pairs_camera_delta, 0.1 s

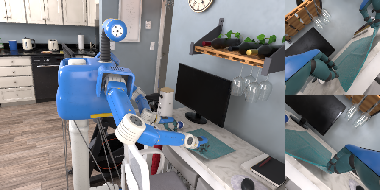R 332 311 1166, 27 78 56, 82 -49 29, 0, tips 15 41 125, 22 50 126, 4 50 125. L 203 233 1371, 44 79 44, -86 51 -5, 7, tips 15 -37 125, 22 -60 127, 4 -58 126. Base. Camera 1654, 6 -94 -35

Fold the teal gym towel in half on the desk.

R: position x=+0 y=+0 z=+0 thumb thumb_x=+4 thumb_y=+32 thumb_z=-16 index index_x=-3 index_y=-22 index_z=-11 middle middle_x=+0 middle_y=-10 middle_z=-6 | L: position x=-9 y=+11 z=-4 rotation rx=+0.7 ry=+0.4 rz=-2.4 grip=+27 thumb thumb_x=-1 thumb_y=+15 thumb_z=+0 index index_x=+0 index_y=-14 index_z=-1 middle middle_x=+0 middle_y=-12 middle_z=-1 | base forward=+0 left=+0 turn_left=+0.0
